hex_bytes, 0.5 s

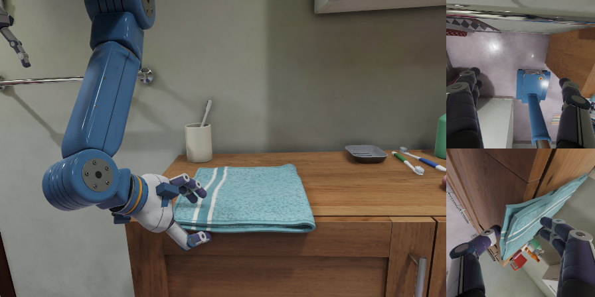R -56 259 528, 56 54 62, -19 -65 74, 64, tips 0 -41 145, 12 40 146, -12 40 147. L -595 -39 873, 0 100 0, 100 0 -10, 126, tips 0 75 145, 12 -74 147, -12 -74 147. Camera 267, -1 25 97, 100 5 0

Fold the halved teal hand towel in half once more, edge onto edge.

7FF82783C8008008009ED80086C80080078F80080078D807800800800800800800000800800800800800800800800800
